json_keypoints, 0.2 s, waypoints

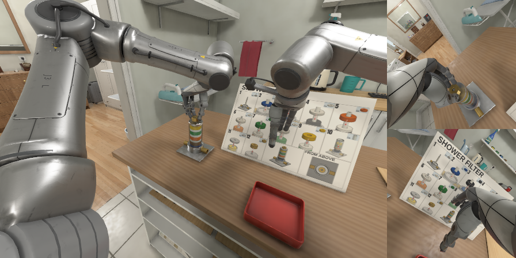R 608 86 1044, 0 0 -100, 100 0 0, 104, tips 9 -10 133, 25 112 135, 7 113 135, -11 113 131. L 579 363 1048, 1 -1 -100, -16 -99 1, 23, tips 15 -30 134, 26 -69 135, 7 -69 135, -11 -47 60. Head 35 28. Camera 130 54 1281, 72 51 -47, 58 -81 0
{"right": {"points": [608.8, 86.0, 1164.0, 546.6, 85.8, 1044.2, 670.3, 85.8, 1043.9], "thumb": [8.8, -9.9, 133.1], "index": [24.9, 112.2, 134.9], "middle": [6.5, 112.7, 135.4], "ring": [-11.4, 113.1, 131.4]}, "left": {"points": [578.1, 364.2, 1168.0, 575.5, 342.3, 1048.1, 582.2, 384.5, 1047.9], "thumb": [15.2, -29.7, 133.9], "index": [26.4, -68.5, 135.2], "middle": [6.6, -69.0, 134.6], "ring": [-11.1, -47.1, 59.9]}, "head": [0.619, 0.489]}

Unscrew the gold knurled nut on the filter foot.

{"right": {"points": [608.1, 86.5, 1164.2, 546.1, 86.5, 1044.3, 669.8, 86.4, 1044.1]}, "left": {"points": [579.1, 363.7, 1169.5, 579.1, 349.9, 1049.5, 579.1, 377.6, 1049.5], "thumb": [17.3, -57.2, 124.7], "index": [23.6, -55.6, 130.3], "middle": [6.3, -57.8, 129.9], "ring": [-11.1, -47.2, 60.0]}}
